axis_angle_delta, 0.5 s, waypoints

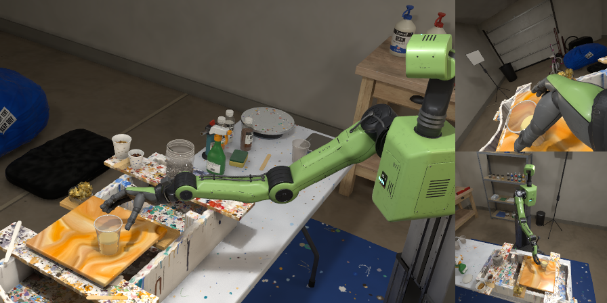R 799 -296 342, 73 40 -55, 49 -87 1, 96, tips 15 -12 123, 21 106 124, 4 106 125, -13 107 122. Camera 940 1185 1473, -26 -82 -52, -96 25 8

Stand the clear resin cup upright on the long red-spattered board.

position: 2.6 1.4 -3.1; rotation: 0.46 -0.02 0.89 1.3; thumb: 0.0 0.0 0.0; index: 0.0 0.0 0.0; middle: 0.0 -0.1 0.0; ring: 0.0 0.0 0.0
